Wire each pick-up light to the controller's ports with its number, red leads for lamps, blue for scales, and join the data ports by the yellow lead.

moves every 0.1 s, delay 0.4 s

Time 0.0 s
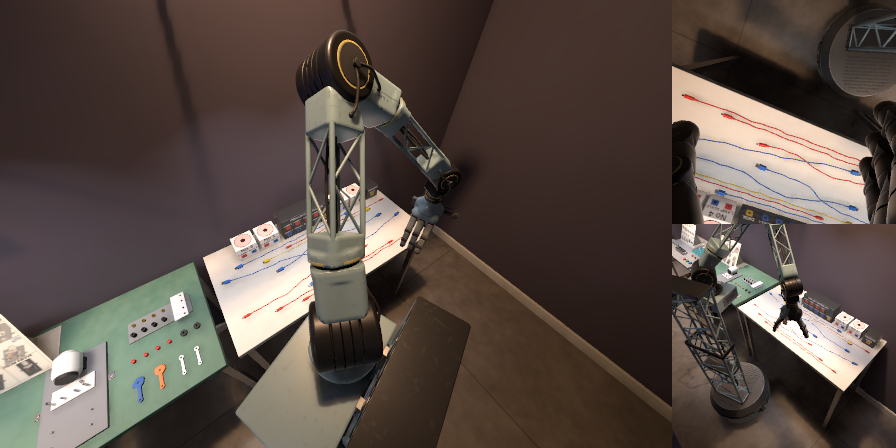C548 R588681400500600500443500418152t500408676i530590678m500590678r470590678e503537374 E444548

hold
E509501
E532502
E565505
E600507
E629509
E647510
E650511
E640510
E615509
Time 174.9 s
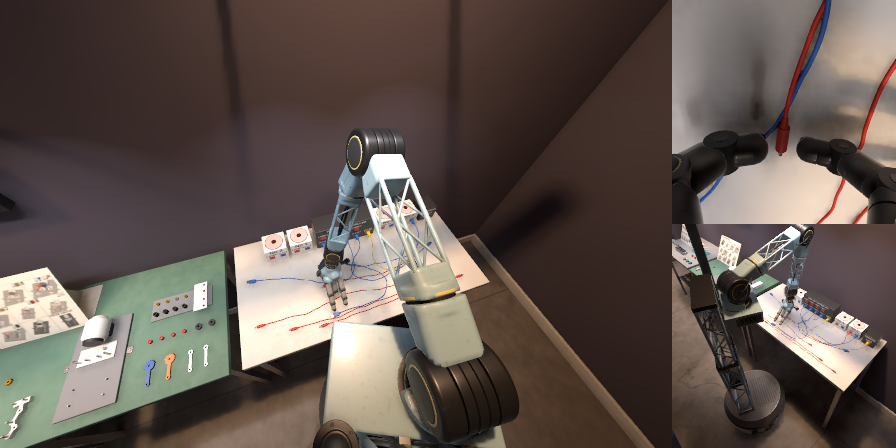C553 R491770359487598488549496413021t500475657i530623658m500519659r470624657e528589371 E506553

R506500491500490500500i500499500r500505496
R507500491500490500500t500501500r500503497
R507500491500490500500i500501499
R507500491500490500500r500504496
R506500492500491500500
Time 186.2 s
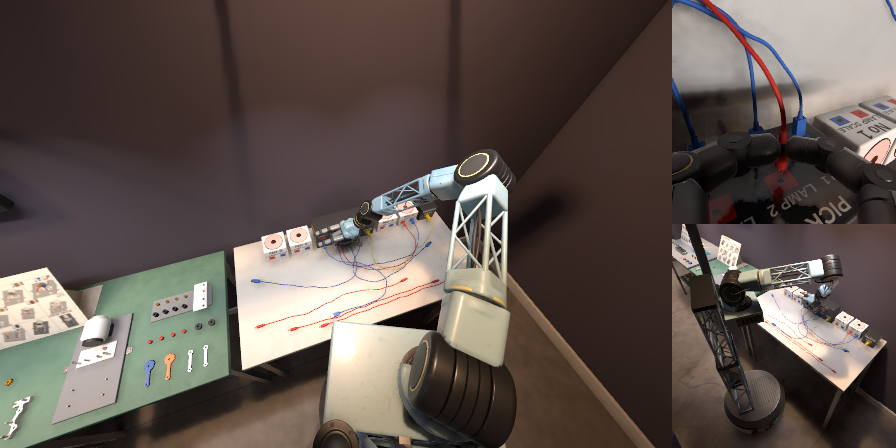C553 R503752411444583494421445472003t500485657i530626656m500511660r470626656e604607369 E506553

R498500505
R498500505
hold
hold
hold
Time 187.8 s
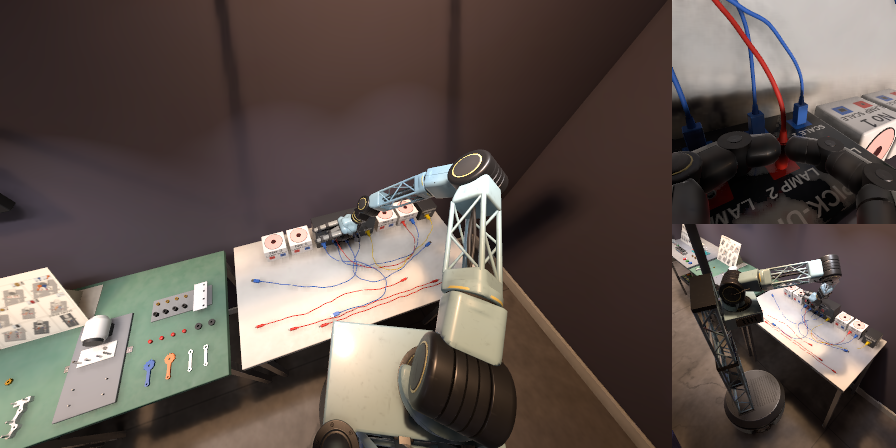C553 R502752416445583493421445472003t500485657i530626656m500511660r470626656e601609371 E506553

R499500505
R500500503
R500500502
R500500501
hold
hold
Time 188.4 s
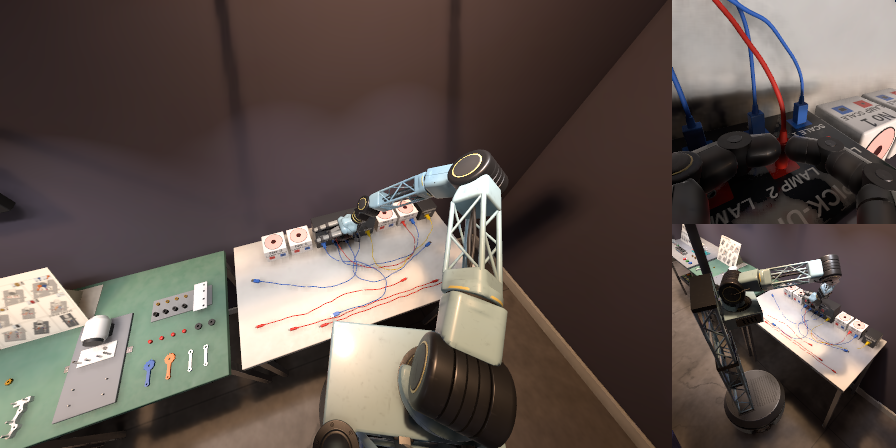C553 R502752415445583493421446472003t500485657i530626656m500511660r470626656e601608371 E506553

Rt500509495m500484491
R500500502501500501500t500500499m500499500
Rt500499500m500500501
Rm500501500
R499501501501501500500t500499500
Rt500498500m500501499
R500500499t500494500m500505499
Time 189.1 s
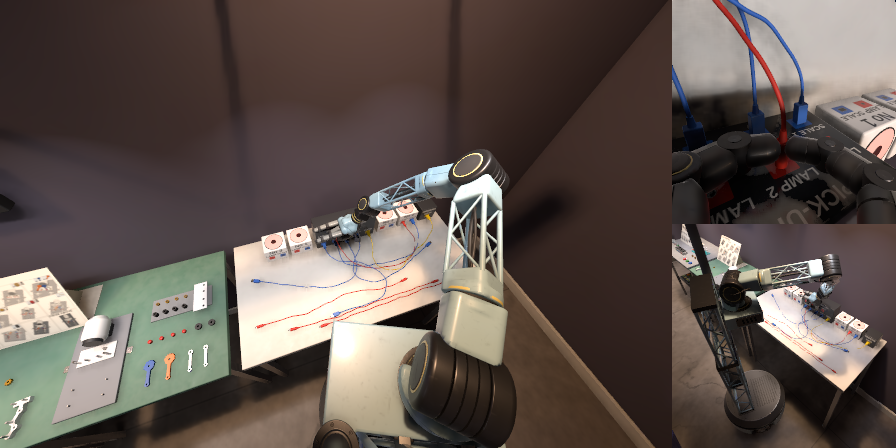C553 R502751415445583494421445472004t500484657i530626656m500512661r470626656e602609370 E506553

R501498499t500490501i500499501m500510499r500499501
R505491494501498500500t500488501m500512500
R507483485501495499500m500510500
R502478469502489497500t500496500
R491478455503484495500m500502500
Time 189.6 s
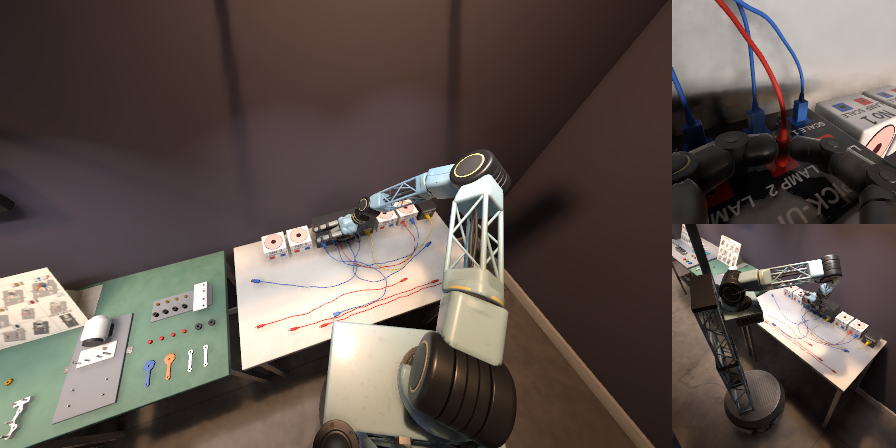C553 R502752415444583495421445472011t500481657i530626656m500515660r470626656e602608370 E506553

R477482446504479494500
R469487442505477494500
R464493441505476494500
R461497442505476495500
R459499445506476495500
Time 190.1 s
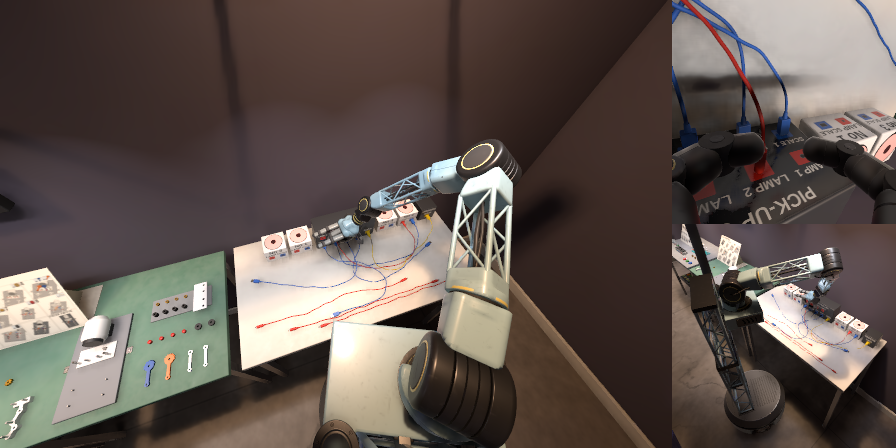C553 R501743401449586490425450457032t500471658i530625656m500526660r470625657e598593368 E506553

R459500447506477496500
R457501448507477497500e437489501
R456504448507476497500e439495500
R455506448507476498500e437499498
R453507448507476498500e435501495
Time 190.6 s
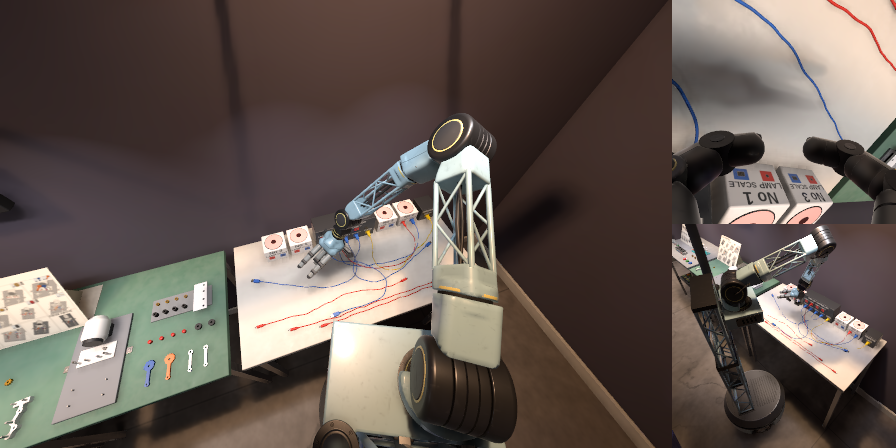C553 R483741373463591482445463425032t500471658i530625656m500526660r470625657e568580370 E506553

R452509448508477499500e438507494
R452510450508477500500e445516496
R452512452508476501500e453526499
R451514454508476501500e449525495
R450518456508476502500e440523488
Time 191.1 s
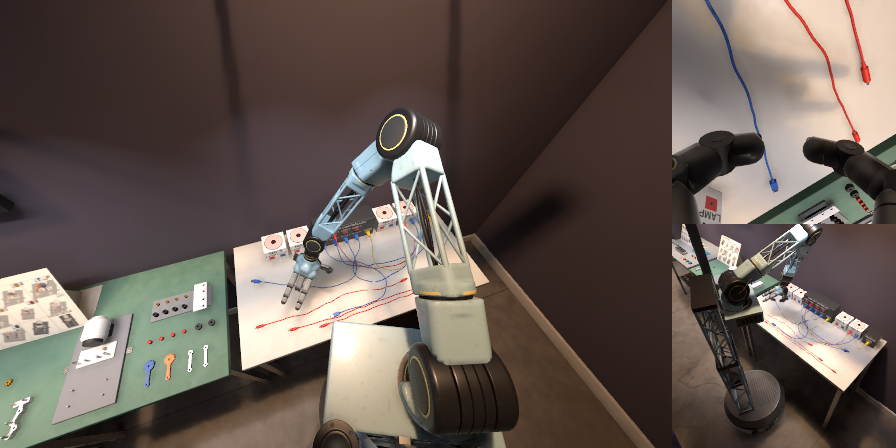C553 R462743346475595480480475405032t500471658i530625656m500526660r470625657e537580369 E506553

R449521458508476503500e436521482
R454527463507477504500
R459531471506479504500
R472532482504485503500
R484529492503491502500
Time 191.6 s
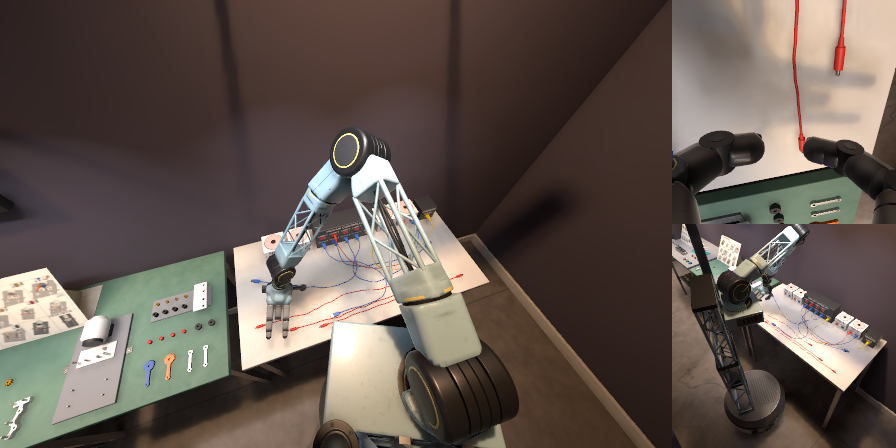C553 R437751323480597484521488403032t500471658i530625656m500526660r470625657e509592365 E506553

R495518499
R500507500501499501500
hold
hold
hold
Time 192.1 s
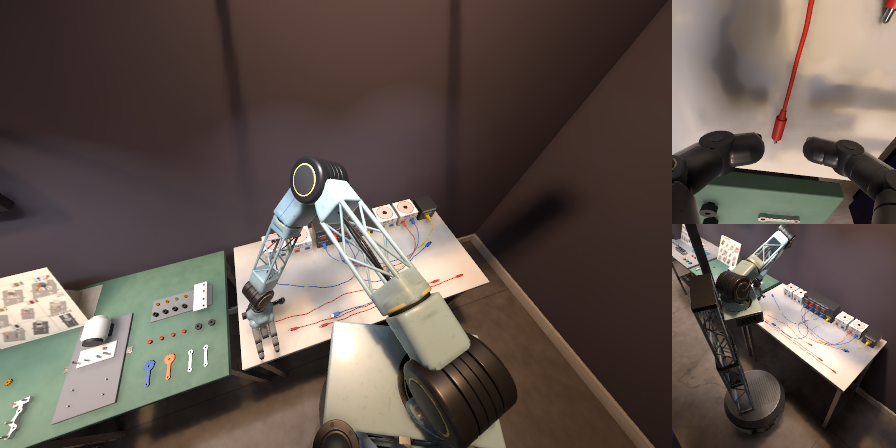C553 R423766312480597486547497412032t500471658i530625656m500526660r470625657e492605359 E506553

R499503500t500504500m500497500
R499506500499501500500t500506500m500495500
R498510499m500495500
R499510500t500504500m500495500e500512502
R500510499m500495500
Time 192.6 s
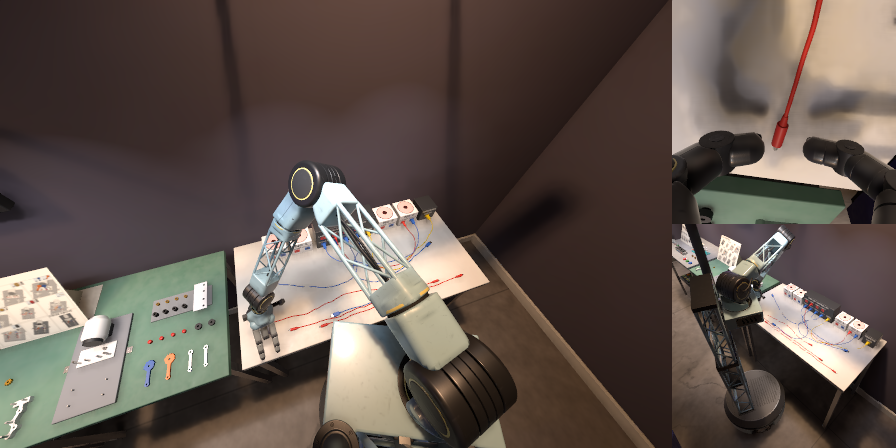C553 R422767312480597487547498412032t500471658i530625656m500526660r470625657e492605359 E506553

R500509500t500502500m500495500
R500507500t500503500m500495500
R500505500t500504500m500495500
R501505500m500495500
Rt500503501m500496501
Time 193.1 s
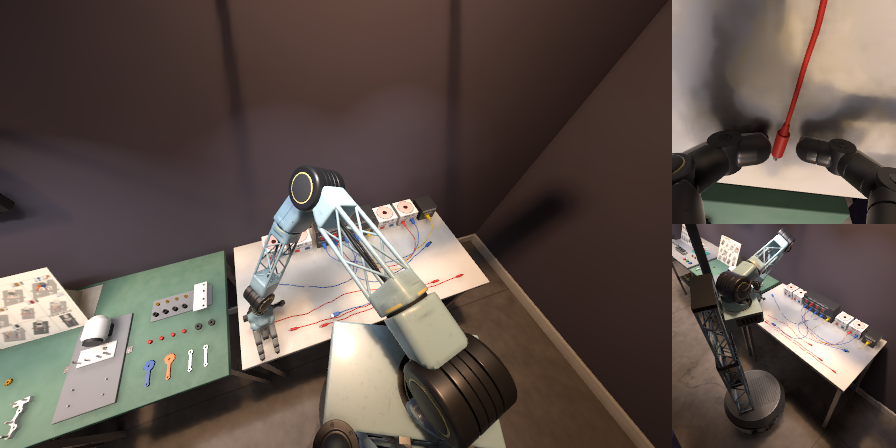C553 R422772312480597486547497412018t500477658i530625656m500519660r470625657e491610360 E506553

Rm500496501
Rt500501500i500498502m500496498r500499501
R501505500t500507496i500494505m500486492r500494506
R501506500t500514492i500493506m500477484r500493506
Rt500515491m500476483r500493506
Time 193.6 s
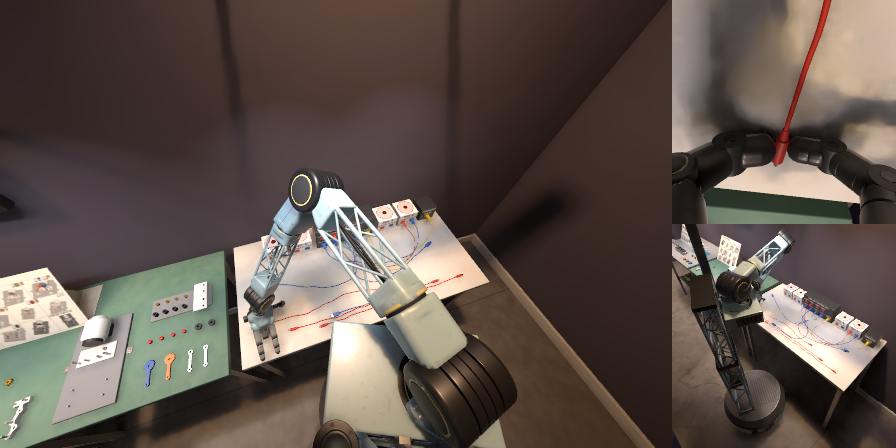C553 R421772312480597486547497412008t500482657i530626656m500512659r470625657e491611360 E506553

Rt500517491m500475483r500492506
Ri500493506r500492506
Rt500516492r500492506
Ri500493506r500492505
Ri500502498r500512490
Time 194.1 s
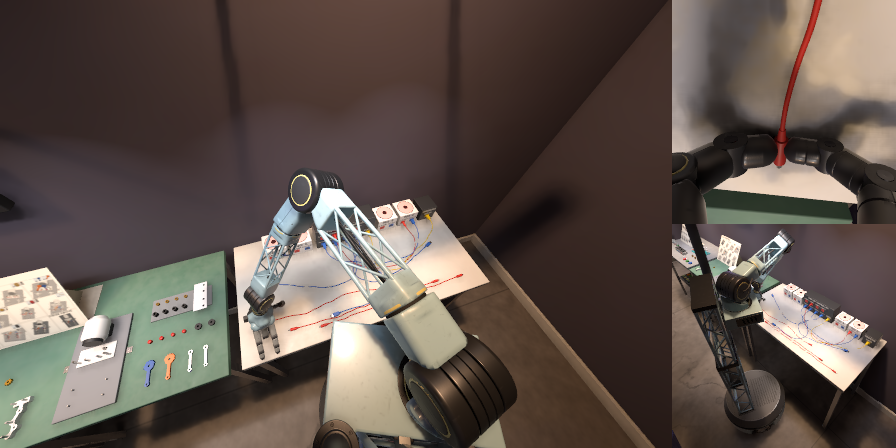C553 R421773312480597486547497412004t500483656i530625656m500510658r470618663e490611360 E506553

Ri500503497r500513490
Ri500504496r500515488
Rm500474483r500508493
Ri500501500
Ri500498502
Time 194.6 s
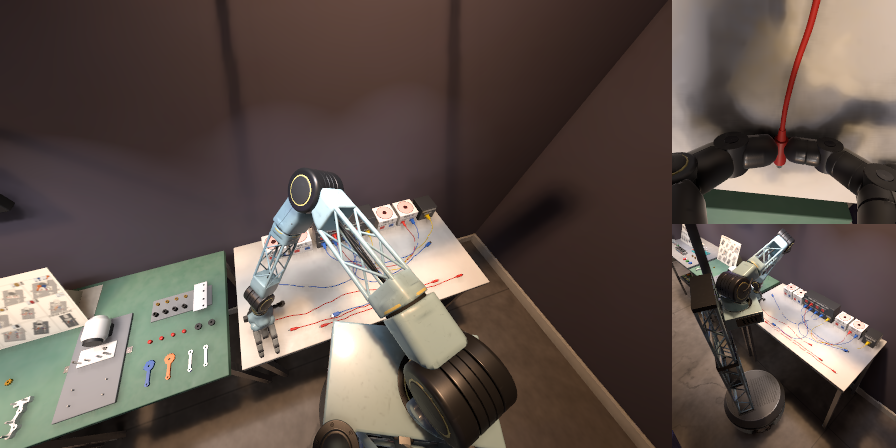C553 R421773312480597486547497412004t500483656i530625656m500510658r470615665e490611360 E506553

hold
hold
Ri500506494
Ri500506494
hold
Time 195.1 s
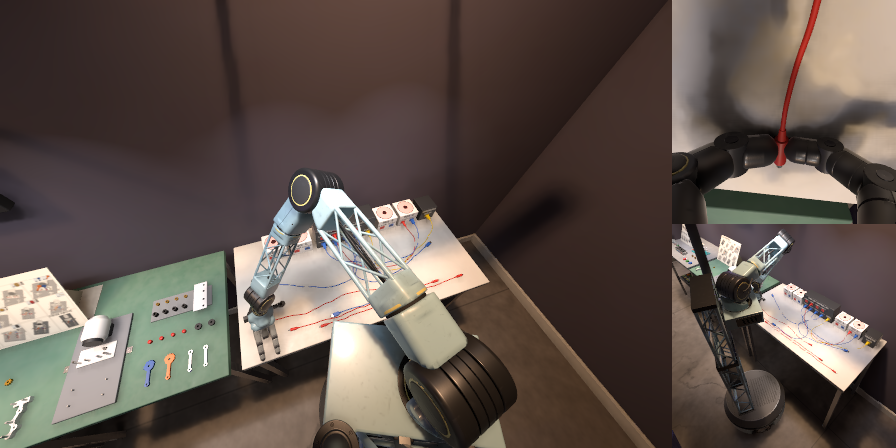C553 R421773312480597486547497412004t500483656i530627655m500510659r470626656e491611360 E506553

Ri500502498
Ri500498502
R501503500i500496504
R500493504500502500500
R499483509500506500500
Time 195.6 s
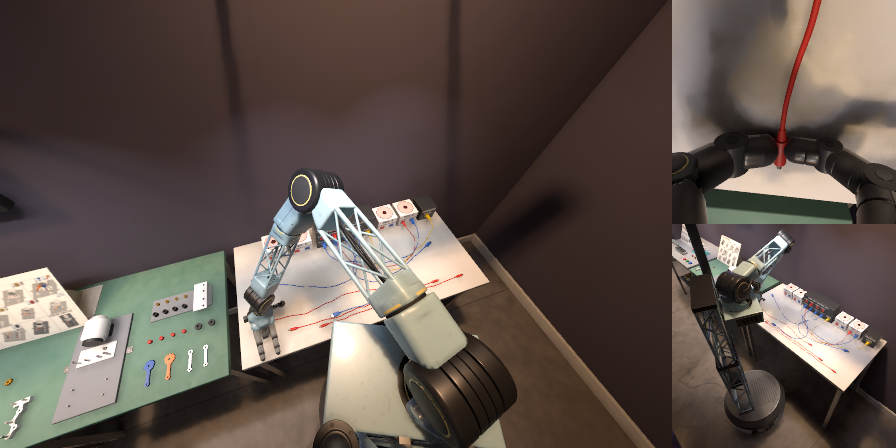C553 R421773312480597486547497412003t500483656i530631650m500510658r470626656e491611360 E506553

R498475519499514500500
R500475528499521499500
R501478537499526499500e524486511
R504483540499527499500e526490512
R507487542499528499500e526493512
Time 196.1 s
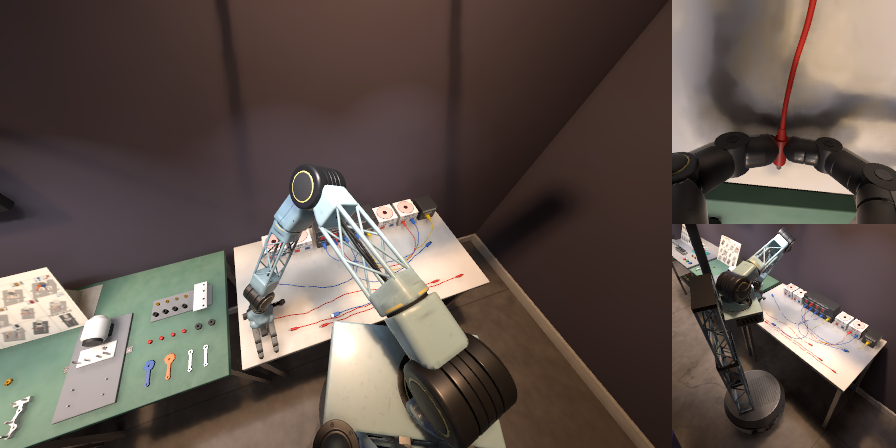C553 R421767316479597488539497408003t500483657i530628654m500510659r470626656e494606361 E506553

R510490543499528499500e523495510
R513493543499529499500e524496510
R515495543499529499500e525496510
R518496541499528500500e524498509
R520497541499528500500e524498509
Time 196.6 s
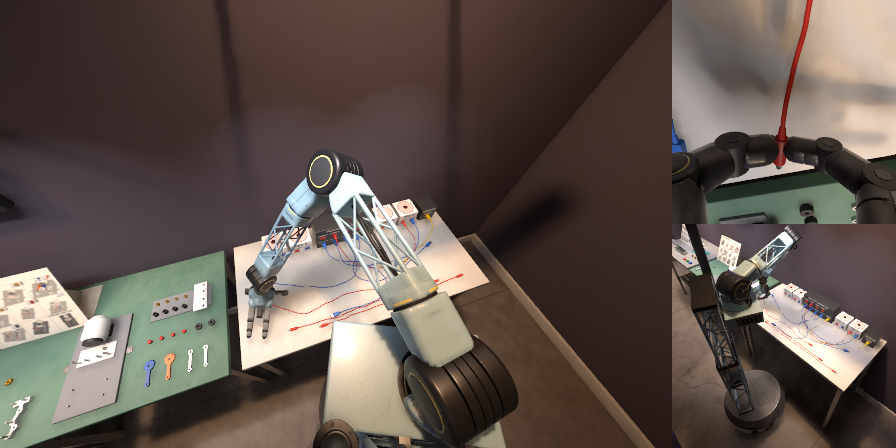C553 R424759338477597497487494401003t500483657i530628654m500510659r470626656e506601366 E506553

R522499540499528500500e525500509
R523499539499528499500e523501508
R524501537499528500500e522502507
R525502537499528500500e523502507
R527504537499528500500e523504507
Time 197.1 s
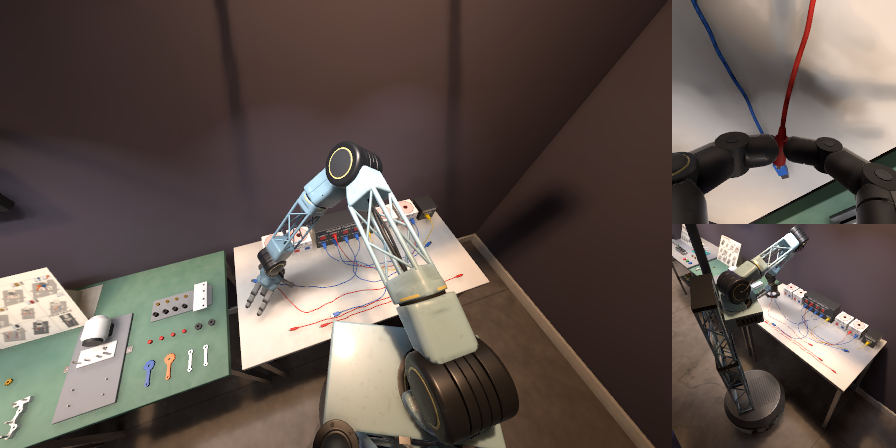C553 R433757359479598506441492420003t500483657i530628654m500510659r470626656e518600371 E506553

R529505537499527500500e523506507
R532510539500522500500e524508507
R533515541500516500500e524512507
R525518536500508500500e518515506
R515517528
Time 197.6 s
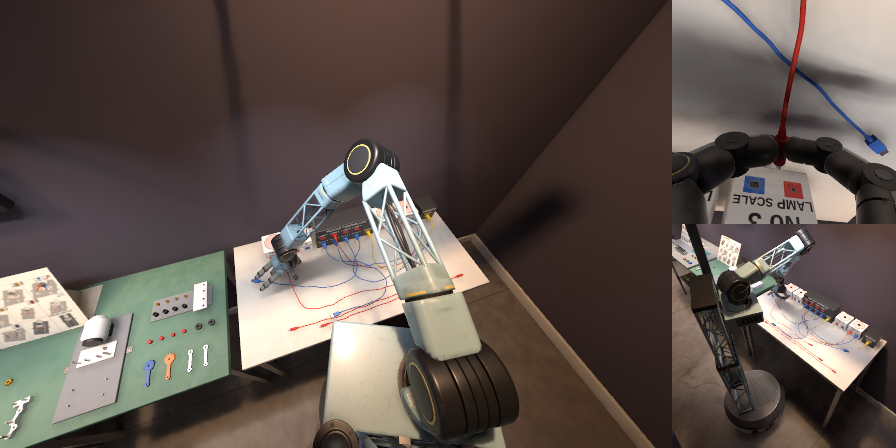C553 R445759376484598512412491453003t500483657i530628654m500510659r470626656e530601374 E506553

R505512513
hold
hold
R500499500
hold
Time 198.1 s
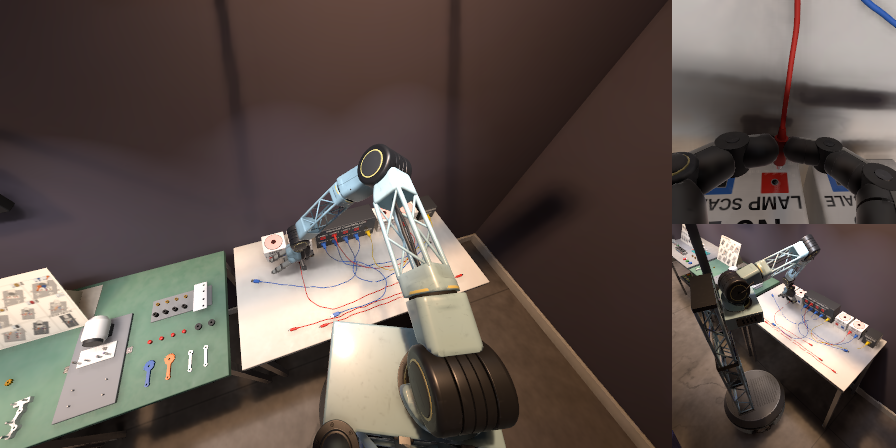C553 R455767391486598513406491466003t500483657i530628654m500510659r470626656e538608377 E506553

R500499502499499499500
R500497505498496499500
R500496508497495499500
R499497509497495499500
R498499508
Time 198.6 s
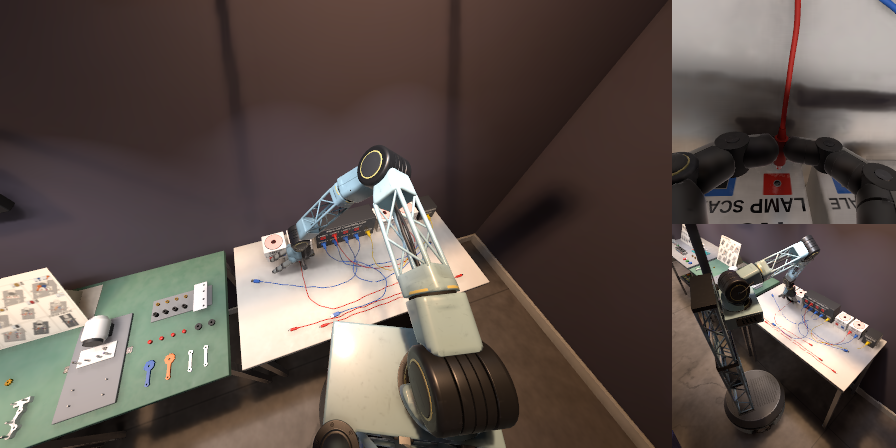C553 R455767392486598513407491465003t500483657i530628654m500510659r470626656e538608377 E506553

R498500507
R498500506
R499499506500500500500
R499500505
R499500504
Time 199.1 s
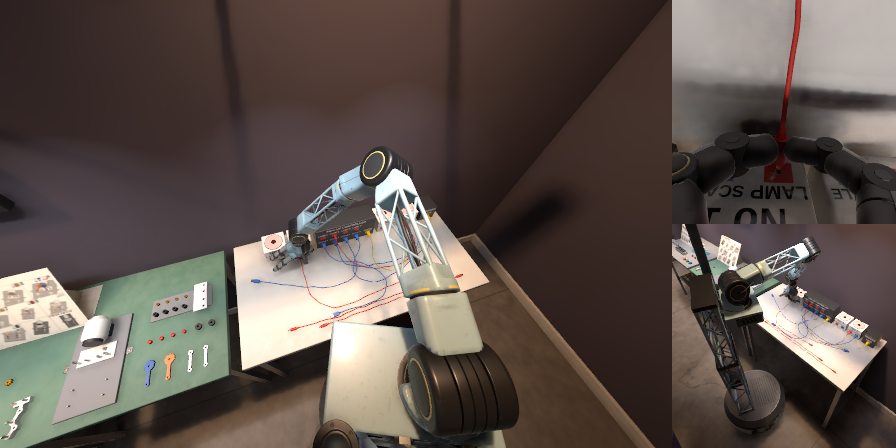C553 R454766395486599509409491460003t500483657i530628654m500510659r470626656e539610377 E506553

R498499504
hold
hold
hold
R497499503500497500500
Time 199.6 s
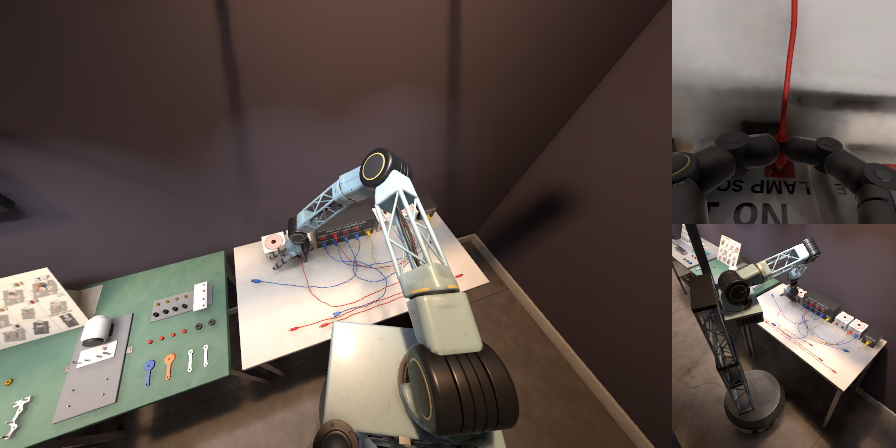C553 R454766398487599509409491460003t500483657i530628654m500510660r470626656e540611378 E506553

R494499503500495500500
R493498505500496500500
R493498507
R493498509
R494499509
R494499508i500498502
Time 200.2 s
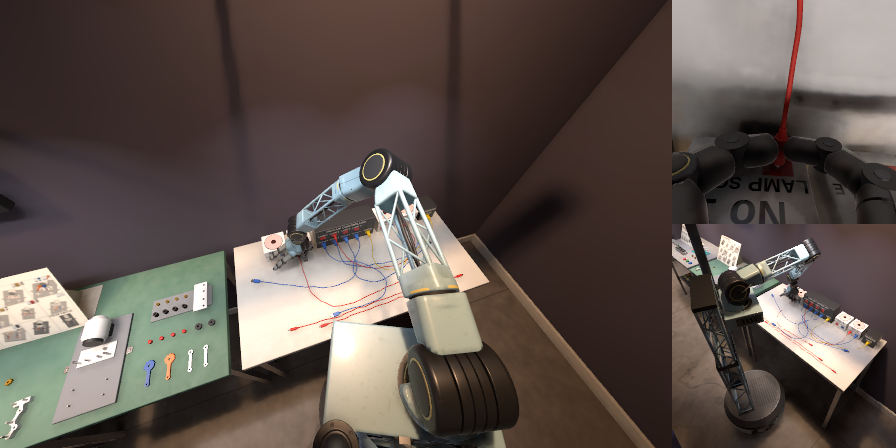C553 R453766398487599508411492456003t500483657i530628654m500509659r470626656e539612378 E506553

R494499509
hold
hold
R495498506
R497498503r500499501
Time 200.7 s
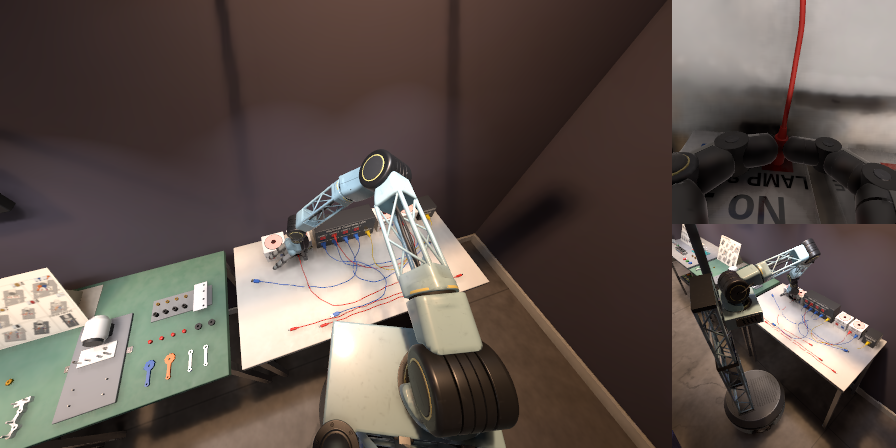C553 R452766400486599508411491455003t500483657i530626656m500509659r470626655e539612378 E506553

R499499501
R500499500
hold
R500499500r500501500
hold
hold
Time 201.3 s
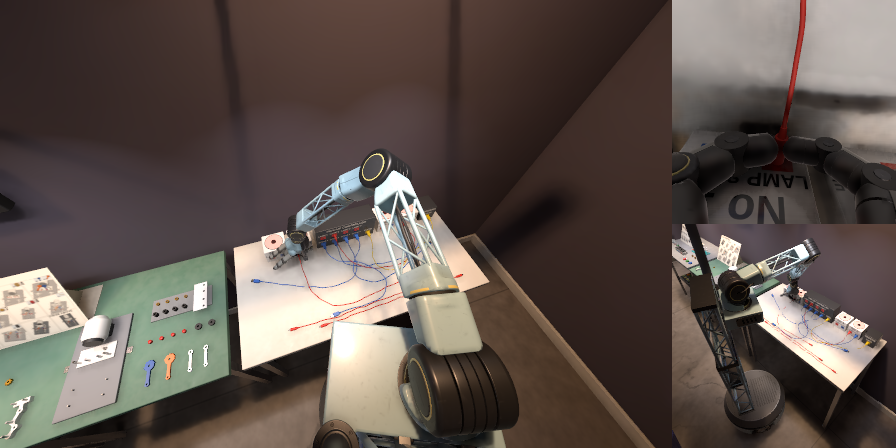C553 R453766399486599509411491455003t500483658i530626656m500509659r470626655e539611378 E506553

Rt500508495m500486492r500500499
R500499500500500500500t500500499m500499500r500501499
Rt500499500m500501500r500502498
R500500501501501501500r500502498
Rt500499500m500501499r500501499
hold
R500499500t500495500m500505500r500499501
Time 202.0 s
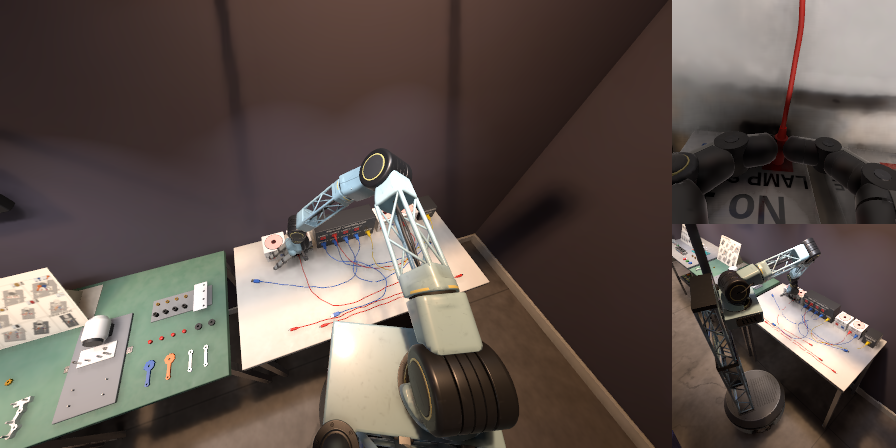C553 R453765399486599509411492454005t500482658i530626656m500510660r470627655e539611378 E506553

R501497499500500501500t500491500m500511500r500498502
R503491495499499504500t500488501m500513501
R507484490497496507500t500488502i500499501m500513501r500496503e530494503
R513481482495489509500t500494501m500508500r500498502e546493503
R519481474495483509500t500498500e555499503
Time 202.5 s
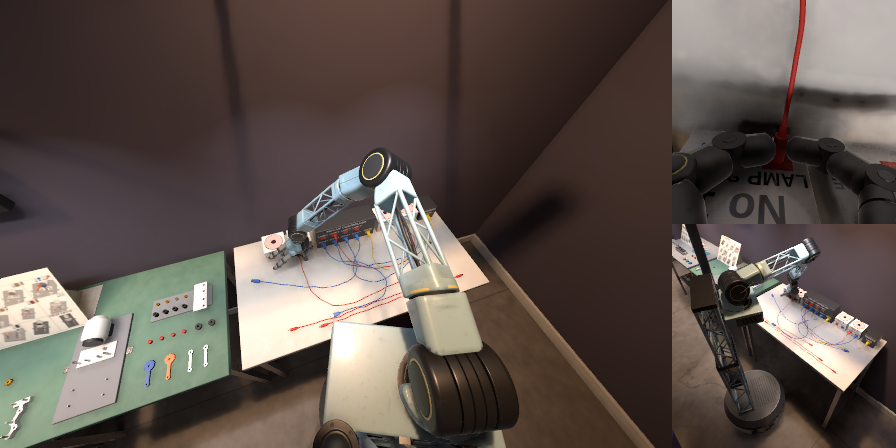C553 R453765399485598510411491455011t500479658i530626656m500513660r470628654e539610377 E506553

R524485466495478508500t500501499
R528488461496475506500m500501500
R531494458497473504500
R531496456498473502500e545509496
R531498455498473501500e539510496
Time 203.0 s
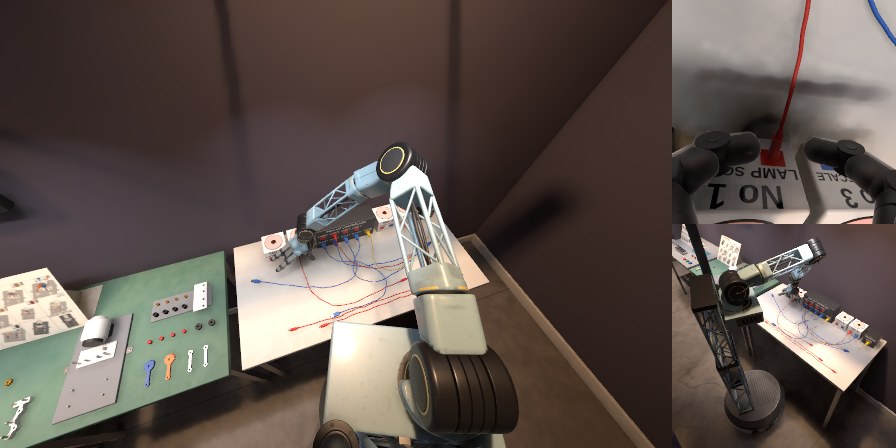C553 R458757390473596501422479441036t500468658i530625657m500528660r470625656e560607378 E506553

R532499456499473501500e532508496
R532500457499472501500e527504496
R533502456500472500500e522503496
R532502456500473500500e519503496
R532502457500473500500
